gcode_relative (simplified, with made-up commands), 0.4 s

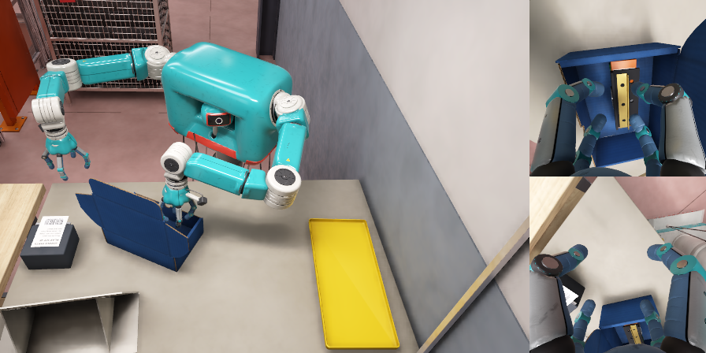R 507 -265 163, 0 -1 -100, -58 81 0, 89, tips 0 -52 123, 51 0 123, 0 51 123, -51 0 123. L 469 126 124, 15 1 -99, 67 73 11, 46, tips 0 30 123, 30 0 123, 0 -29 123, -29 0 123. Base. Camera 1038 679 1061, -65 -31 -70, -49 87 7

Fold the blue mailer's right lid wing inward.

T1 G91 G1 X0.7 Y-0.8 Z-0.2 A0.0 B0.0 C0.0 S89.9
T2 G91 G1 X1.3 Y0.1 Z-1.2 A0.0 B0.0 C0.0 S46.2
M100 (base) 9.1 -3.5 4.3
